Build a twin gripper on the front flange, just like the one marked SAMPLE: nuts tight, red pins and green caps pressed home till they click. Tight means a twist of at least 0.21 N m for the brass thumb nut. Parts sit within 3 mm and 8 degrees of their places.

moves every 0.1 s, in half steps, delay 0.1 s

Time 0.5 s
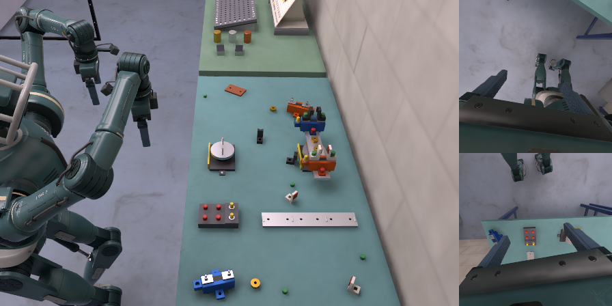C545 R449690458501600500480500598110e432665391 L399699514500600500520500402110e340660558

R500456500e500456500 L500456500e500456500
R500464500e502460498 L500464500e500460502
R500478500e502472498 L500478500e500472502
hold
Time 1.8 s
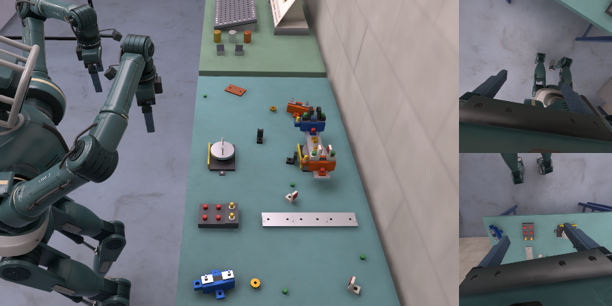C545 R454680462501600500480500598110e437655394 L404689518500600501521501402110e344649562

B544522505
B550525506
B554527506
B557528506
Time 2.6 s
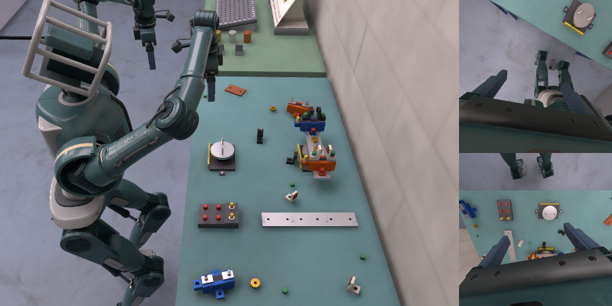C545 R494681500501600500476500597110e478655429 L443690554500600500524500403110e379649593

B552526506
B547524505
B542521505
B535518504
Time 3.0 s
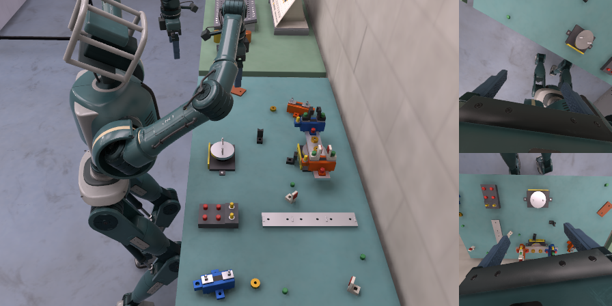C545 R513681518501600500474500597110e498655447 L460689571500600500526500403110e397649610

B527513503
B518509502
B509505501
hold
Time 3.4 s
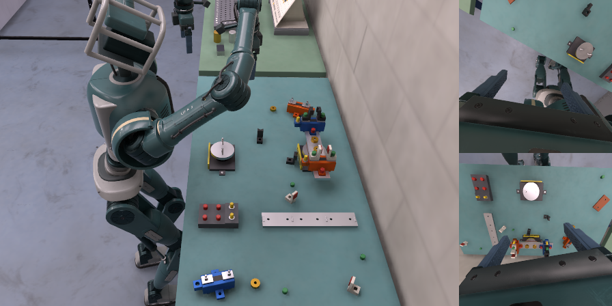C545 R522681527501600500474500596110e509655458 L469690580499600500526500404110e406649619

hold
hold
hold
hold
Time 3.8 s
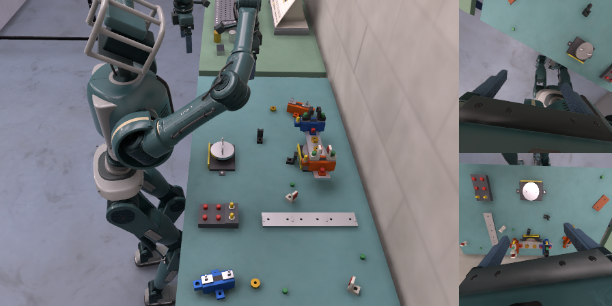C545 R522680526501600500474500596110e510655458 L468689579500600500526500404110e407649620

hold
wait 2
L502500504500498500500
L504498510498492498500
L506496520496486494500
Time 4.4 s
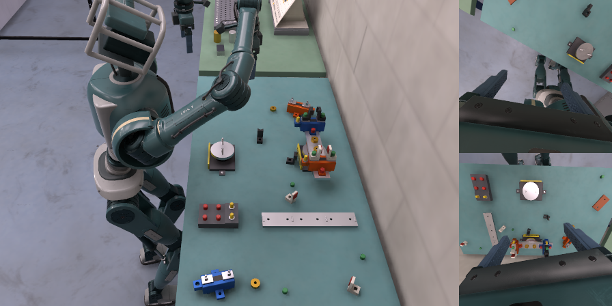C545 R522681527501600500474500596110e510655458 L469689580500600500527501404110e407649620

L508494530496478492500
L510492542494470490500e476520512
L514494552490464490500e472528516
L513496562488458488500e472536520
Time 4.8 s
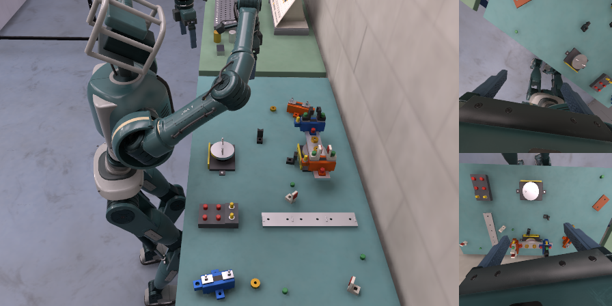C545 R522680527501600500474500596110e510654458 L470688586506600497543495410110e403653623

L513500572486452488500e472544522
L511506580484446490500e472552524
L511514586480442490500e476560526
L511524588478440492500e480566528
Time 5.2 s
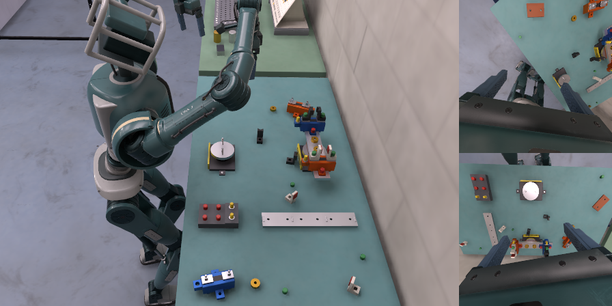C545 R522681527501600500474500596110e510655458 L473689605518598489575479437110e395666629

L513536590476440496500e486568526
L515548588474440500500
L519560582474440504500
L525572572474442508500
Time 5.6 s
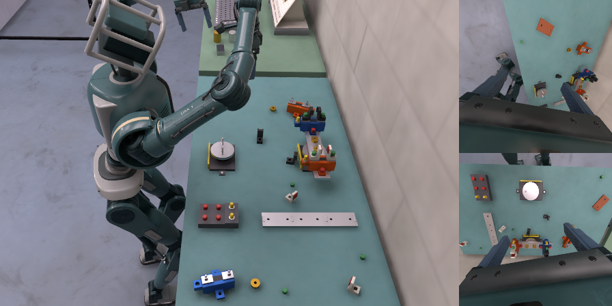C545 R522681527501600500474500596110e510655458 L476696622527595482592469476110e394679634

L531582562474444510500e528578522
L540588548476448514500e540580520
L548594534478452518500e550574516
L552596520482456522500e558566513
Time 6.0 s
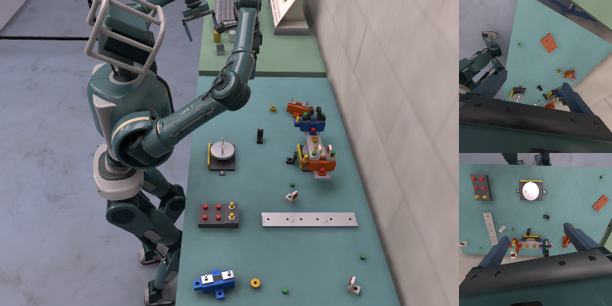C545 R522681527501600500474500596110e510655458 L482714636529592475594476523110e400696638

L558588507486462524500e564550509
L564582497492464524500e572536505
L564574491498468524500e574530501
L560566485502472522500e570524497
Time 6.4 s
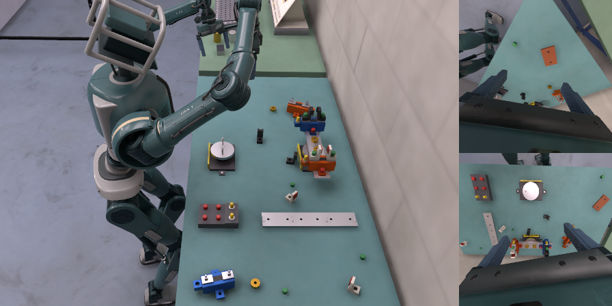C545 R522681527501600500474500596110e510655458 L495734638521594472585497553110e414708640

L558556481508474520500e570518493
L556546481512478518500e568508491
L552536482514480516500e564502489
L546528484516482514500e556494489
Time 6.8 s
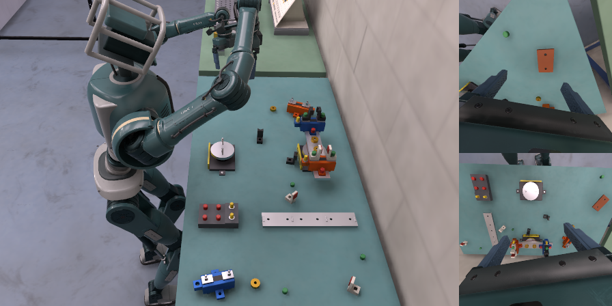C545 R522680527501600500474500596110e510655458 L508747634510597480573507568110e430712639

L540520486516484512500e550494486
L534512490516486508500e542492488
L528510492514490506500e534488490
L522506494512492504500
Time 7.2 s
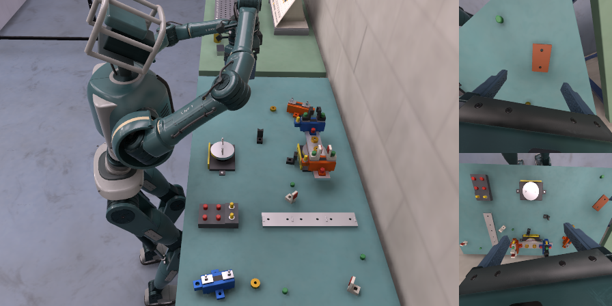C545 R522681527501600500474500596110e510655458 L518753631502600494562504578110e444710636

L518502496510494502500
L510502498506496500500
L504500500502498500500
hold
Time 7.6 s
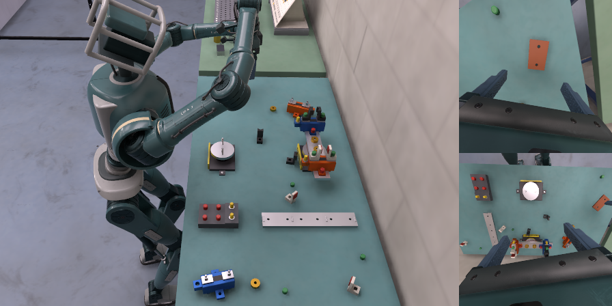C545 R522681527501600500474500596110e510655458 L521753631500600500559500581110e447710634

hold
L500502500500500500468
L494516502500496500500
L486534504500492500500
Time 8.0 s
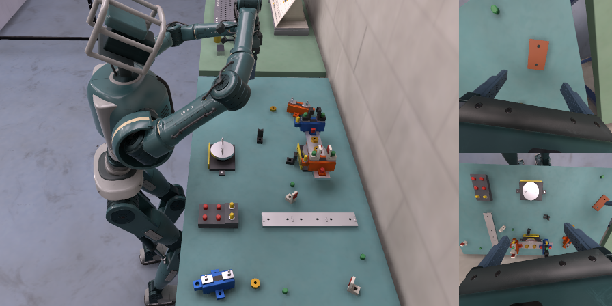C545 R522681527501600500474500596110e510655458 L521754631500600500558500581104e447710634

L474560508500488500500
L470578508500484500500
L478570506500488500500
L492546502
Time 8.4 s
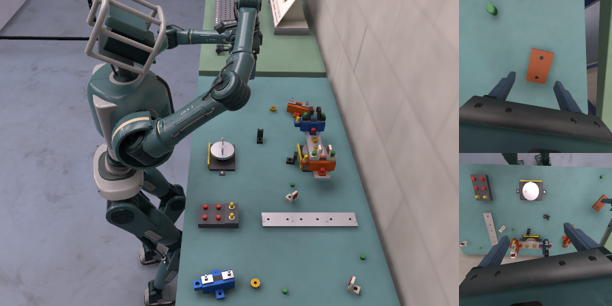C545 R522681527501600500474500596110e510655458 L515768632500600500550500587078e441714636

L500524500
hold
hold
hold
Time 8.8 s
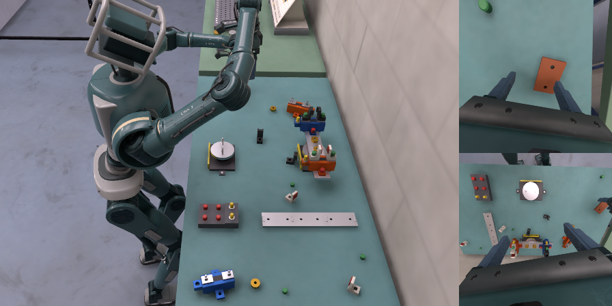C545 R522681527501600500474500596110e510655458 L515772632500600500549500587078e440716636

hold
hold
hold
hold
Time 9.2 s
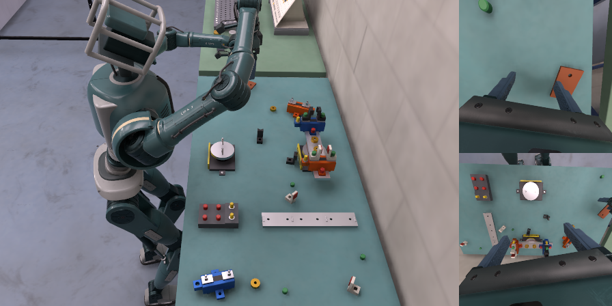C545 R522681527501600500474500596110e510655458 L515772632500600500549500587078e440716636

hold
L506502510
L516504522500498500500
L534506538
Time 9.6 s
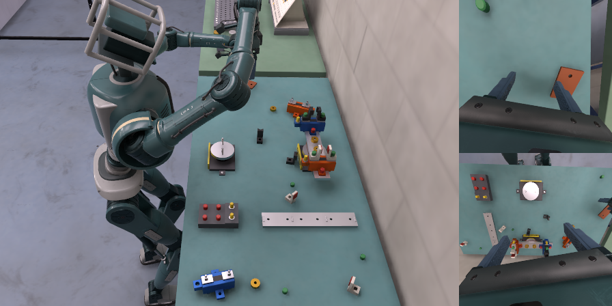C545 R522681527501600500474500596110e510655458 L516772634500600500549500587078e441716636

L547508556500498502500
L551512562500498502500
L549516558502496500500
L532524540502498500500
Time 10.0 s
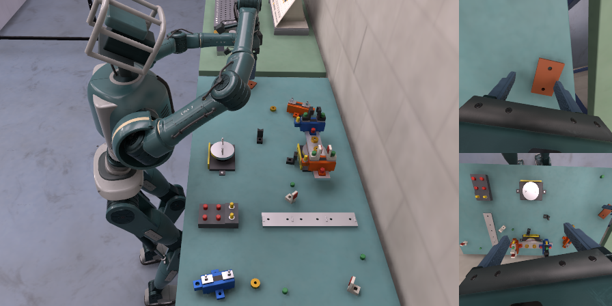C545 R522681527501600500474500596110e510655458 L525775646498600499548501588078e451716631

L514528518
L504530506
L502528502
L500516502
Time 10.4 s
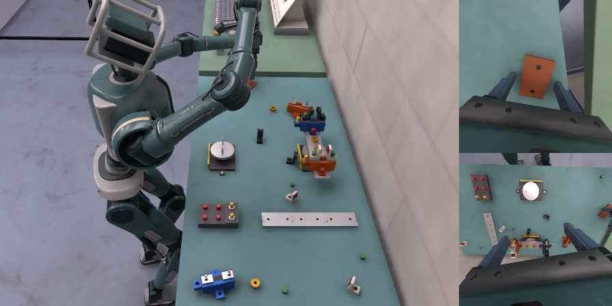C545 R522681527501600500474500596110e510655458 L528781649498600500547501588078e458718627

L500504500
hold
hold
L500500500500498500460
L500500500500498500460
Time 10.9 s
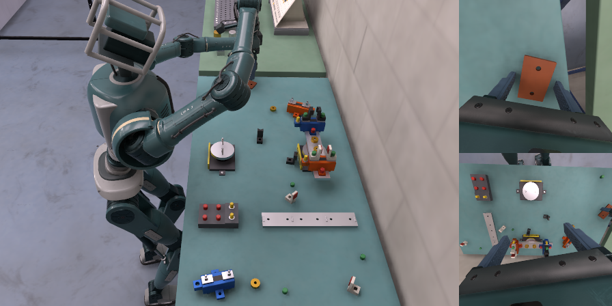C545 R522681527501600500474500596110e510655458 L528782649498600500547501588078e458718627

L500500500500500500460
L500500500500500500460
L500500500500500500460
L500500500500500500490
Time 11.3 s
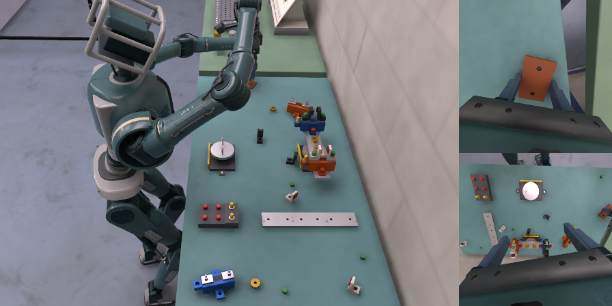C545 R522681527501600500474500596110e510655458 L528782649498600500547501588056e458718627

L500500500500500500490
L500500500500500500490
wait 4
R500508488500504500500e498494482 L500484498
R502516472500508500500e492486462 L498466492500502500500
R503528444500514500500e487484434 L496448468500510500500
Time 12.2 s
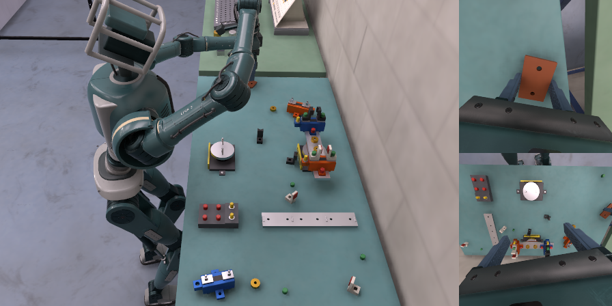C545 R522682525501600500476500597110e510654457 L528780649498600500547501588055e458718627

R503542422500520500500e491498412 L495440438500518500500
R505550408500524500500e497516402 L491450408500524502500
R505554402500526500500e497526398 L489466388500526502500
R505556402500526500500e491532400 L489474382498528500500
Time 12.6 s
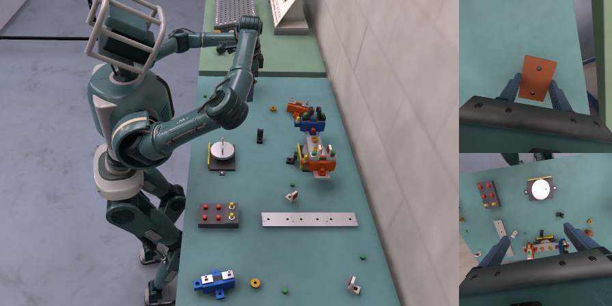C545 R523692507501600500491500600110e508654439 L527769633498600501559500581055e454715630

R505558400500526502500e485538402 L489476380498528500500
R505556402500526502500e479542408 L489476380498526502500
R505556400498526500500e473546410 L491474380500528502500
R505556400498526500500e467550414 L491474382500528500500
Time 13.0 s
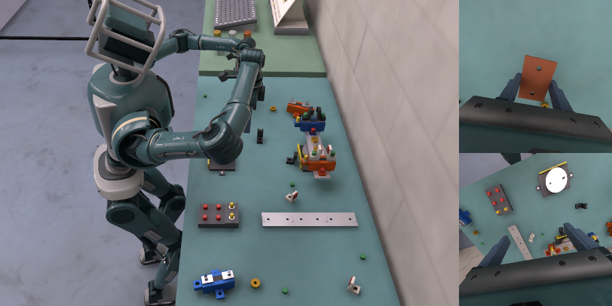C545 R524705485501600501512499599110e505662416 L525763607499600501575501566055e454715630

R505556400500528500500e461556418 L489474380498528500500
R505556400500528500500e455560422 L489476380498528500500
R505554404498526500500e453560432 L491476384500526500500
R503554408498524500500e449560440 L491474382500526500500e554486457
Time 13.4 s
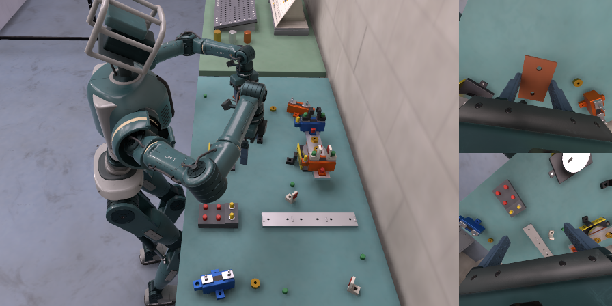C545 R526717463501600501532499595110e496675398 L524757580499600501587500549055e463715625

R503548416500522500500 L491474382500528502500e558468453
R503532440500516500500 L489474382500528502500e556468449
R502520462498510500500 L489474382498526500500e559466437
R500510484 L491474384498526500500e555460433
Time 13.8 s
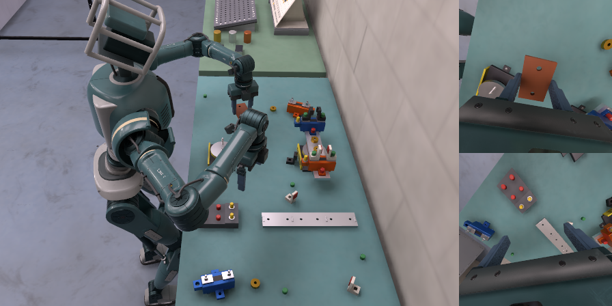C545 R526726447501600501546499589110e486687386 L522751554499600501596501529055e476710614

R500502496 L491476384500528500500
L491478384500528500500
L491486392498524500500
L495514422498518498500
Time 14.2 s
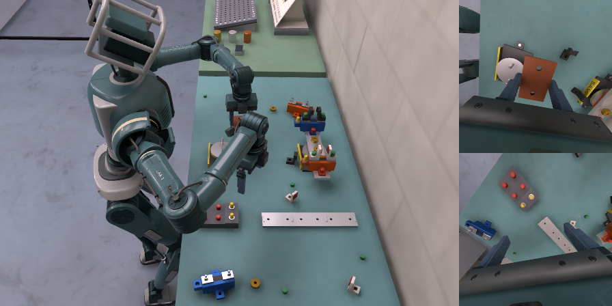C545 R526727446501600500547500588110e484688385 L520746528499600501600501509055e488703597

L496542454500512498500
L500546480498506500500
L502534496
L500520502
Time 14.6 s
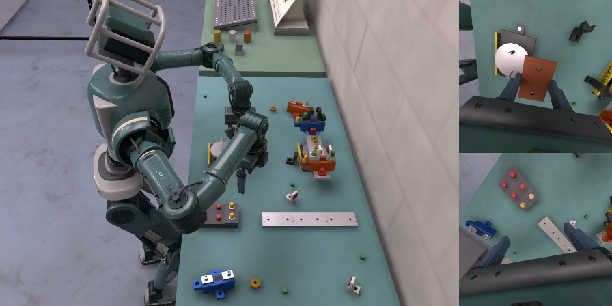C545 R526727446501600500547500588110e484688385 L520754519500600500600500501055e491706587

hold
hold
hold
L490500500
L478502502
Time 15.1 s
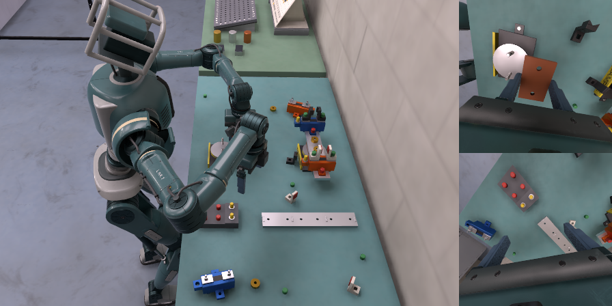C545 R526727446501600500547500588110e484688385 L520755519500600500600500501055e491707588

L464506502
L454508502
L448510504
L448510504
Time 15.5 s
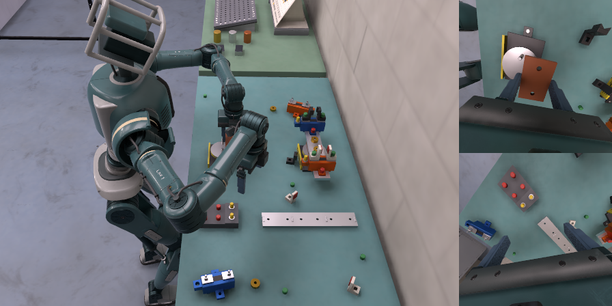C545 R526727446501600500547500588110e484688385 L512757519500600500600500501055e490708590

L464510502502500502500
L480512502
hold
L498502500
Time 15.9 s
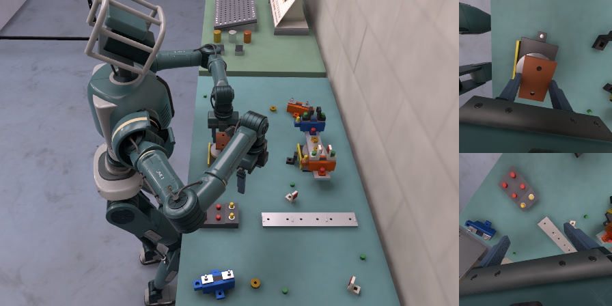C545 R526727446501600500547499588110e484688385 L504759520500600501600500501055e489710592

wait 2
L500502498
L500504498
L500506500
L500506500
